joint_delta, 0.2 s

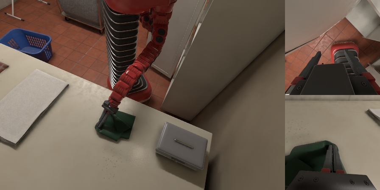R joints 109 24 17 7 -1 -19 -167, -468 -699 929, -67 -39 -63, -50 87 0, 2. L joints -7 5 -33 36 -87 -39 -50, 407 169 745, 0 0 -100, 0 -100 0, 80. Torso joints 611. Camera -451 -1032 1750, 29 45 -84, 92 -38 12

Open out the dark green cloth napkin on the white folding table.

R513497492505499494504501 L501500499500501501501500 T501
